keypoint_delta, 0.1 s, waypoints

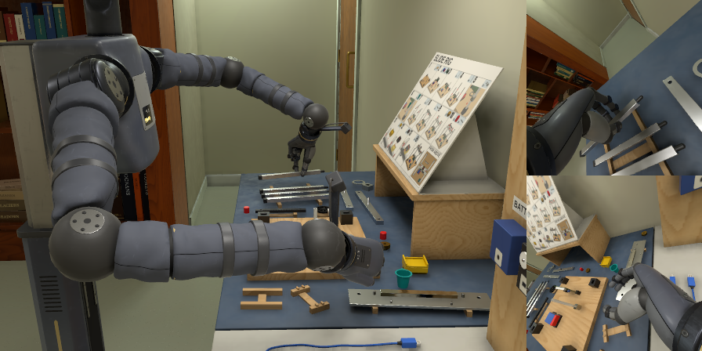R 143 420 842, -17 47 87, 97 24 6, 36, tips 15 22 124, 24 72 125, 6 73 125, -10 40 66, -21 39 60. L 112 481 1533, -17 99 -3, 13 -1 -99, 6, tips 16 -38 122, 24 -60 125, 0 -58 123, -10 -43 56, -22 -42 51. Base. Camera 1362, -1 30 95, 100 2 0

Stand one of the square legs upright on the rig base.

R500500500504501500495499500t500500500i500499501m500499500r500501499l500500500 L492447499519500491525503479t502469484i497517493m505517490r500500500l500500500 B500500500
